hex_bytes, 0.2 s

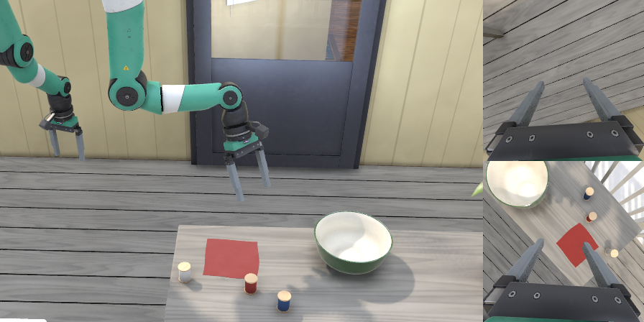R 49 850 1147, 27 92 -29, -74 0 -67, 80. L -532 1011 1534, 0 100 0, -95 0 30, 80. Base. Camera 1644, 1 56 83, 100 -2 0

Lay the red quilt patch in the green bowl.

7A68018D18008008000008018008E4800800800000800800800
